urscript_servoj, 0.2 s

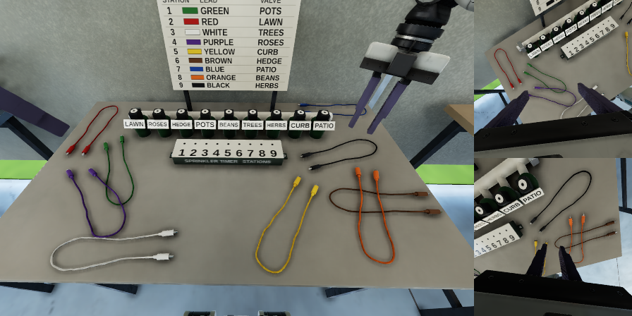R joints 116 39 -122 65 127 -95 52, 513 -305 186, -22 15 -96, -55 -84 0, 32. L joints 151 78 -126 111 107 -89 6, 427 368 277, 31 -15 -94, -43 -90 0, 128. Torso joints 330. Base. Head 0 50. Camera 147 0 495, 64 0 -76, 0 -100 0
servoj([2.0184, 0.6827, -2.1348, 1.1329, 2.2086, -1.6494, 0.9095]) # right
rq_move(192) # right
servoj([2.6345, 1.3595, -2.1945, 1.9350, 1.8722, -1.5497, 0.1097]) # left
rq_move(0) # left
set_torso([0.330])
set_base([0.000, 0.000, 0.0000])
set_head([0.0024, 0.8701])

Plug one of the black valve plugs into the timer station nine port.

servoj([1.8960, 0.6601, -2.1183, 0.9642, 2.3203, -1.6521, 0.9936]) # right
servoj([2.6338, 1.3595, -2.1948, 1.9345, 1.8732, -1.5491, 0.1091]) # left
set_base([0.000, 0.000, 0.0001])
set_head([0.0047, 0.8684])
